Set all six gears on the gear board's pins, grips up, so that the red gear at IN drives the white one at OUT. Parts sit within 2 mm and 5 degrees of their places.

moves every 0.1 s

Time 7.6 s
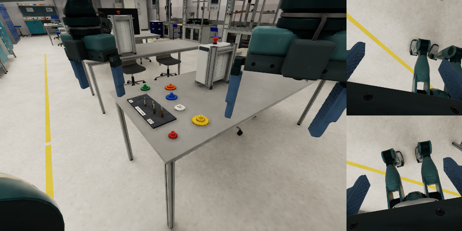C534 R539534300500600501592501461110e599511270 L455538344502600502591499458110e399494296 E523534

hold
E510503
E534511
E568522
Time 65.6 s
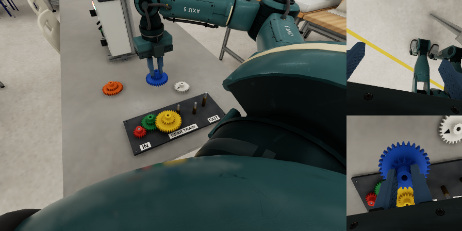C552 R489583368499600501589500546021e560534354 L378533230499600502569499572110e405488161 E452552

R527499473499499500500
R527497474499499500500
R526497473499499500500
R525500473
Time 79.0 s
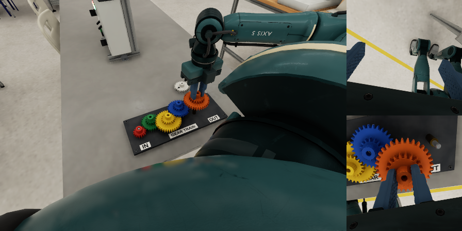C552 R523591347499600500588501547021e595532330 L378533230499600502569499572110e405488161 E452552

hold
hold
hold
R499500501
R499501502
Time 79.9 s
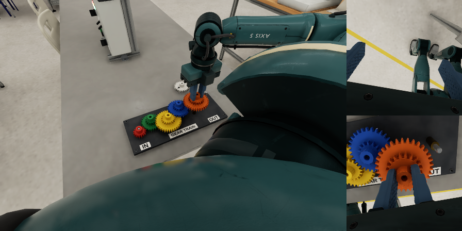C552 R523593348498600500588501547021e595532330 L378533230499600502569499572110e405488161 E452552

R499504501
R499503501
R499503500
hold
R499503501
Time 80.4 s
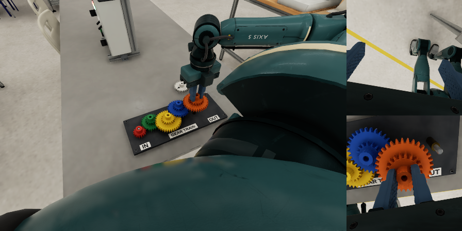C552 R523594348499600500588501547021e594532331 L378533230499600502569499572110e405488161 E452552

R499503501
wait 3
R499504500
R499505500
R499505500500501501500
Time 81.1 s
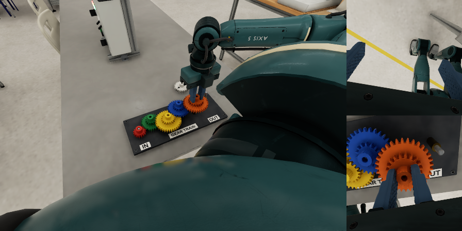C552 R523595348499600500588501547021e594532331 L378533230499600502569499572110e405488161 E452552

R499502500
R499502501
R499501501500500500500
R499500500
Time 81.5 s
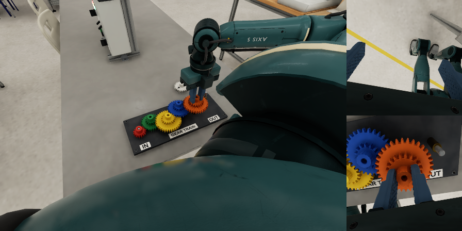C552 R523596348499600500589501546021e594532331 L378533230499600502569499572110e405488161 E452552

hold
hold
R499501500
R499503500
R499504500
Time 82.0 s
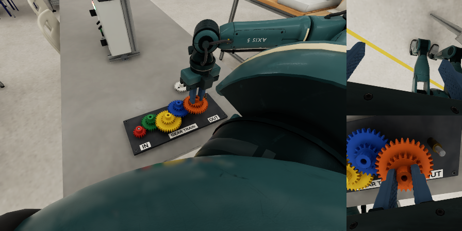C552 R523597348499600500589501546021e594532331 L378533230499600502569499572110e405488161 E452552

R500504500
R500504500
R500505500
R500505500
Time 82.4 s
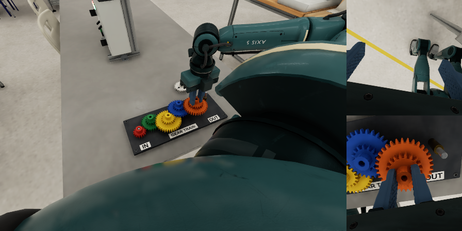C552 R523598348499600500589501546021e594532331 L378533230499600502569499572110e405488161 E452552

R500503500
R500501500
hold
hold
R500501500500500500520
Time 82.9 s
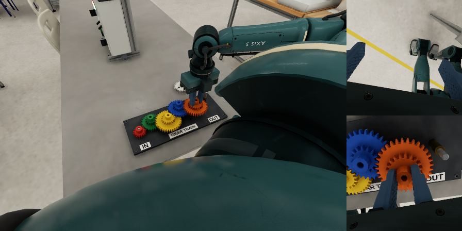C552 R523599348499600500589501546021e594532331 L378533230499600502569499572110e405488161 E452552

hold
hold
hold
hold
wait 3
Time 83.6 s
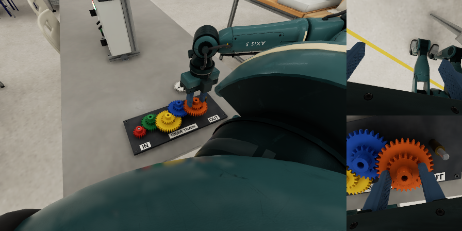C552 R523599348499600500589501546041e594532331 L378533230499600502569499572110e405488161 E452552

R500495500500501500503
R500488500
R499477504500502500500
R497471511500504500500
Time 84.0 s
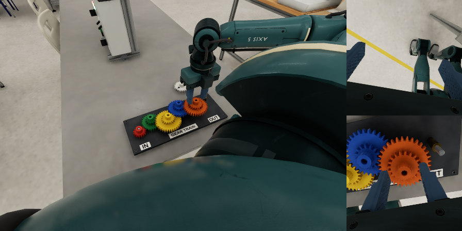C552 R523596348499600500589501545044e594532331 L378533230499600502569499572110e405488161 E452552

R493477525500505500500
R489487538500505500500
R488494545500504500500
R488499545500504500500
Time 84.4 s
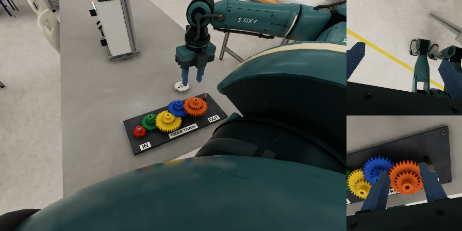C552 R519587363499600500593501538044e588533337 L378533230499600502569499572110e405488161 E452552

R488501544501505500500
R489504544501505499500e477501518
R491513541501505499500e478499515 Le500498499
R492524535501505500500
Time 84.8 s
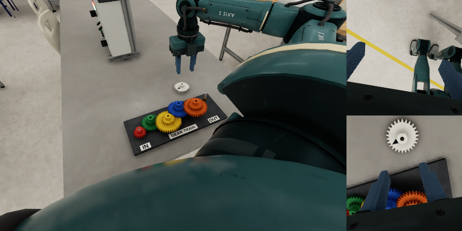C552 R514590382499600500595501530044e578534345 L378534230499600502569499572110e405489161 E452552

R495532522501504500500
R499536508501504500500
R500529501501503500500
R500517499
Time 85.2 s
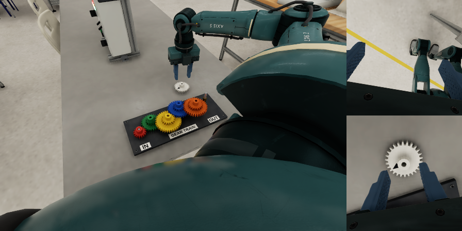C552 R513603388499600500597500525044e574536348 L378533230499600502569499572110e405488161 E452552

R499508499
hold
R500500500
R501500500500501500500
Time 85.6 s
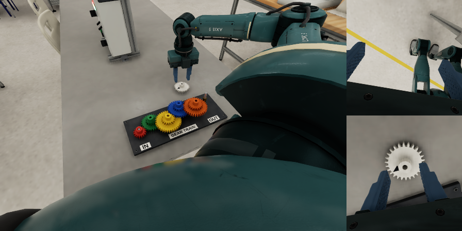C552 R513605388499600501597500525044e573537348 L378533230499600502569499572110e405488161 E452552

hold
R500500500
R500500500500500500495
R500504500
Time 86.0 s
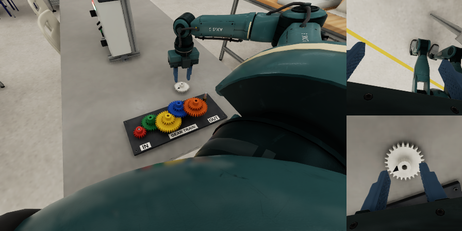C552 R513605388499600501597500524044e574537348 L378533230499600502569499572110e405488161 E452552

R501509499
R501512499
R500513500
R500513501
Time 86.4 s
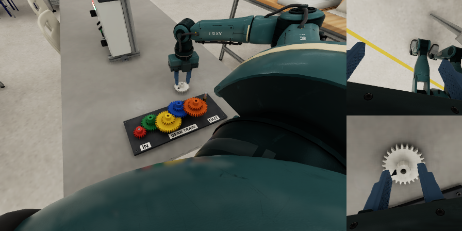C552 R513610387499600501597500524039e573538348 L378533230499600502569499572110e405488161 E452552

R500511501
R500507500
hold
hold
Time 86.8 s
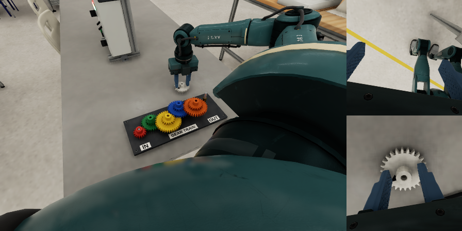C552 R513613388499600501597500524039e572538348 L378533230499600502569499572110e405488161 E452552

hold
R500499500500500501495
hold
R500500500
R500500500500500500495
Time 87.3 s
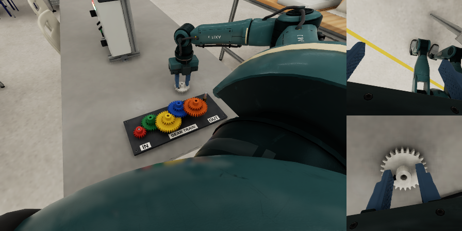C552 R513613388498600501597501524034e573538348 L378533230499600502569499572110e405488161 E452552

hold
R500500500500500500495
hold
R500500500500500500495
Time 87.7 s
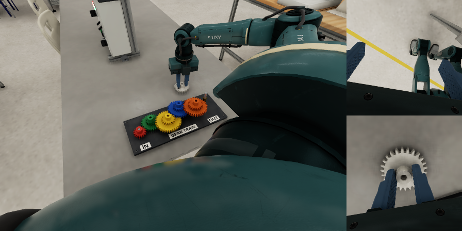C552 R513613388498600501597501524024e573538348 L378533230499600502569499572110e405488161 E452552

hold
R500500500500500499495
hold
hold
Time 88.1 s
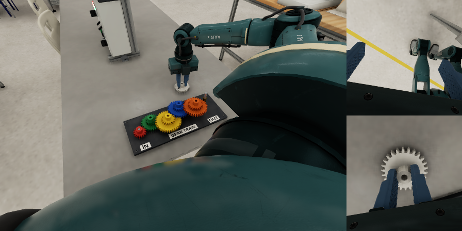C552 R513613388499600501597501524020e573538348 L378533230499600502569499572110e405488161 E452552

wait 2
R500497500
R500493500500499500500
R499486499
R499479499500498501500
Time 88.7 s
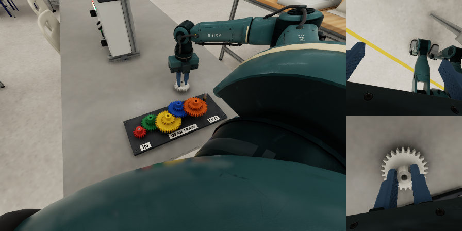C552 R513610387499600501597501525020e573538348 L378533230499600502569499572110e405488161 E452552

R501472500500497500500
R502467500500497500500
R501464500500497500500
R500463500500497500500
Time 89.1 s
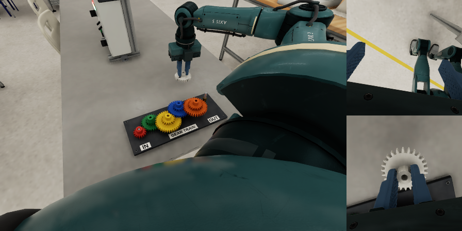C552 R513596387498600501596501529020e575535347 L378533230499600502569499572110e405488161 E452552

R502465497500497499500
R506470491500497499500
R512482481500497500500
R519494473499497500500
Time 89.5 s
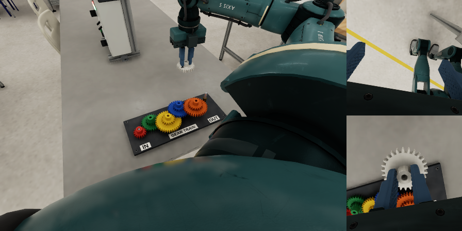C552 R516583383499600502594500534020e579534344 L378533230499600502569499572110e405488161 E452552

R523500470499497500500
R524501470500497500500
R522501470500497500500e526500478
R520501469499496500500e523502478
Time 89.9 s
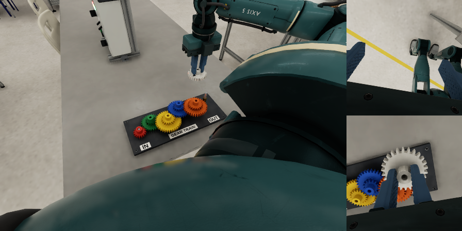C552 R526583370499600502593500538020e591533334 L378533230499600502569499572110e405488161 E452552

R520504470499496500500e522502476
R520508473499497500500e520500476
R512514482499498500500e513500484
R504518491500498500500e505500494
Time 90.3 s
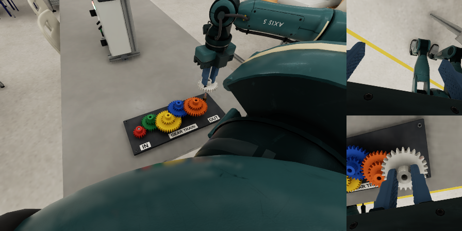C552 R533587359498600501591501542020e599533325 L378533230499600502569499572110e405488161 E452552

R500516497
R499509500500499500500
R499504501
hold
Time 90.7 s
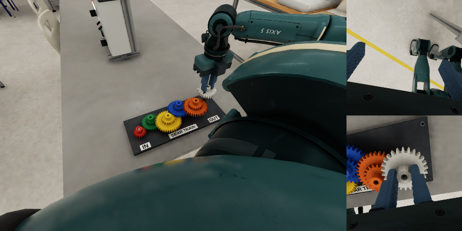C552 R533592358499600501590501544020e599533324 L378533230499600502569499572110e405488161 E452552

hold
hold
R500500501
R500501502
R500502501
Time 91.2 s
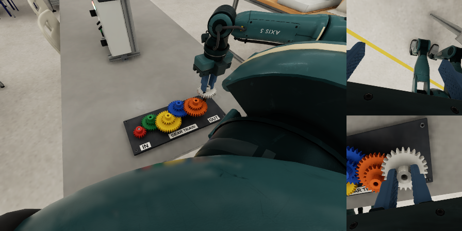C552 R533592358499600501590501544020e599533325 L378533230499600502569499572110e405488161 E452552

R500503500
R500504500
R500504501
R500503501500501500500
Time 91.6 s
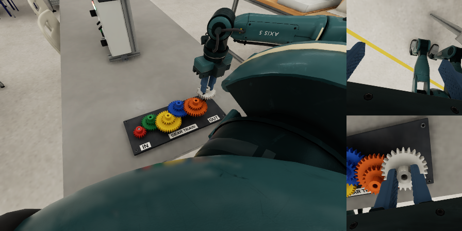C552 R533594358499600500590501544020e599533325 L378533230499600502569499572110e405488161 E452552

R501502501
R501501501
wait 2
R501501501
R501502501
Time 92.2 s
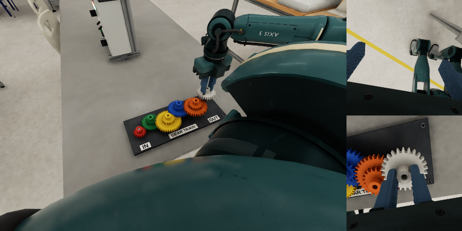C552 R533594358498600500590501543020e599533325 L378533230499600502569499572110e405488161 E452552

R501504501
R501505501500499500500
R501506501
R501506500
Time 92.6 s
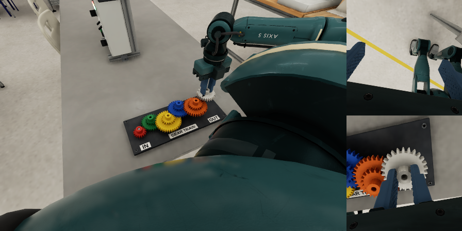C552 R533596358498600500590502544020e599533325 L378533230499600502569499572110e405488161 E452552

R502506500501500499500
R502505500
R502504500
R502504500500499500500
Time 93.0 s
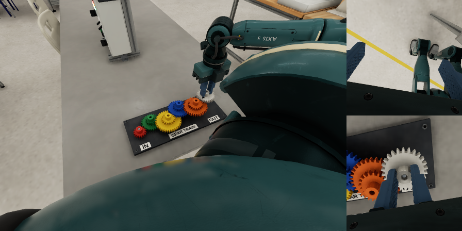C552 R533598358498600501590501544020e599533325 L378533230499600502569499572110e405488161 E452552

hold
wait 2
R502501500
R503502500
hold
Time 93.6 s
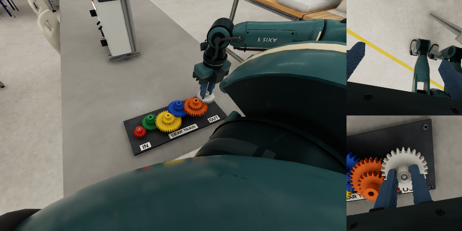C552 R533599358498600501589502545020e599532325 L378533230499600502569499572110e405488161 E452552

hold
R503501500500501499522
hold
R501501500499500499500
hold
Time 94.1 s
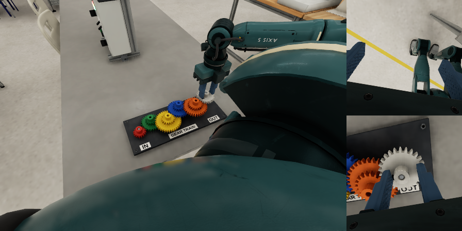C552 R534599358499600501589501545041e599532325 L378533230499600502569499572110e405488161 E452552

hold
hold
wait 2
R500495500
R500488500
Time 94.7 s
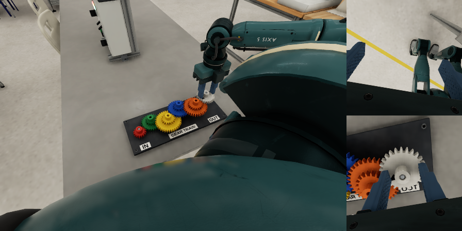C552 R534598358499600500589501545042e599532325 L378533230499600502569499572110e405488161 E452552

R500477501
R499469501500500500540
R496464498500500500540
R493463494500500500540e496503506
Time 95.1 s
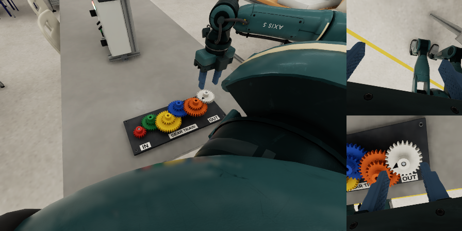C552 R533586358499600501589501545052e599532325 L378533230499600502569499572110e405488161 E452552

R490465488500500500540e494504508
R488467483500500500540e492502510
R485471477500500500540
R484475473
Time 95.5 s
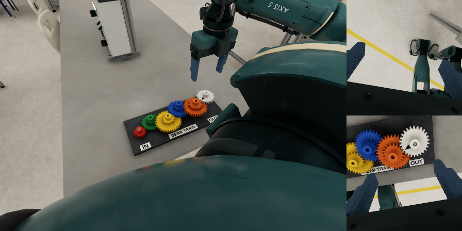C552 R528571351498600501589501545088e596534329 L378533230499600502569499572110e405488161 E452552

R483476473
R481476475
R482478476
R484481478
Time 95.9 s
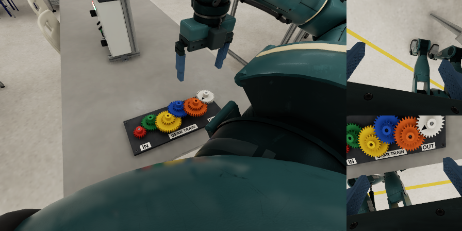C552 R520561339499600501589501545110e589532336 L378533230499600502569499572110e405488161 E452552

R488487484
R492492491
R496496496
R499499499
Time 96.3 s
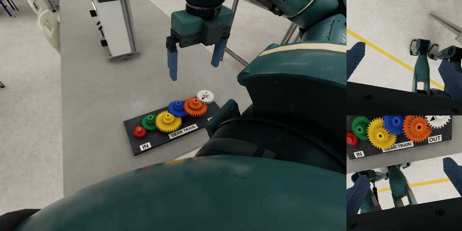C552 R516556335499600501589501545110e584530341 L378533230499600502569499572110e405488161 E452552

hold
hold
hold
hold
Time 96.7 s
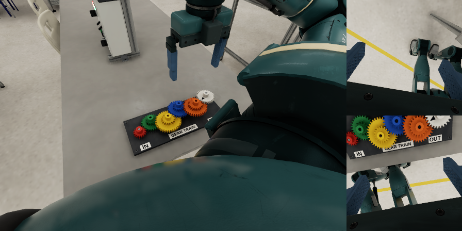C552 R516556335499600501589501545110e584530341 L378533230499600502569499572110e405488161 E452552

hold
hold
hold
hold
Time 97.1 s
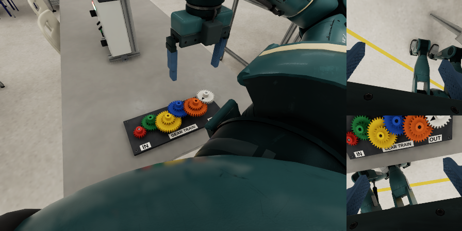C552 R516556335499600501589501545110e584530341 L378533230499600502569499572110e405488161 E452552

done
